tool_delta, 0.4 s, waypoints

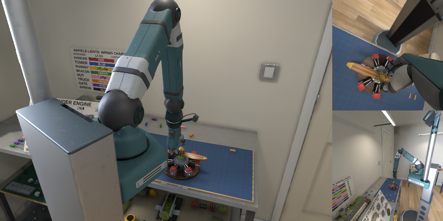R 61 666 901, 36 80 48, -47 60 -64, 28, tips 15 25 124, 24 68 126, 6 69 125. Base. Camera 794, 0 47 89, 100 1 0

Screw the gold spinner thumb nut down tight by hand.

R500502502500504505477t500508499i499491499m500494499 B500500500
